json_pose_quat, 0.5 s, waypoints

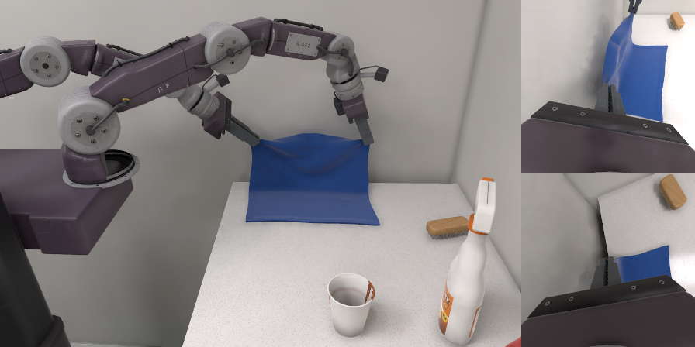R 361 -743 1066, 20 -35 -91, -98 -3 -20, 4. L 362 -451 1063, 29 -65 -70, -95 -11 -30, 4. Camera -630 -597 1529, 86 11 -49, 10 -99 -5
{"right": {"position": [0.361, -0.743, 1.066], "rotation": [0.055, 0.691, -0.693, 0.200], "gripper": 0.004}, "left": {"position": [0.362, -0.451, 1.063], "rotation": [0.136, 0.649, -0.654, 0.363], "gripper": 0.004}}

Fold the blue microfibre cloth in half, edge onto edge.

{"right": {"position": [0.282, -0.748, 0.999], "rotation": [0.054, 0.693, -0.704, 0.143], "gripper": 0.000}, "left": {"position": [0.287, -0.449, 0.996], "rotation": [0.165, 0.656, -0.679, 0.284], "gripper": 0.000}}
